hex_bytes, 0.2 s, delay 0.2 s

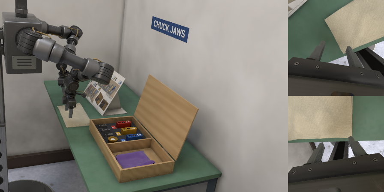R -379 798 1677, -9 98 18, 49 21 -85, 70. L -454 776 1954, 18 98 7, -25 11 -96, 60. Base. Camera 880, 4 35 93, 99 -12 0

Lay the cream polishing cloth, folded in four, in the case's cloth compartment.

83777C7F57A37F37775DA83E7CF7E48017C2669748800800800
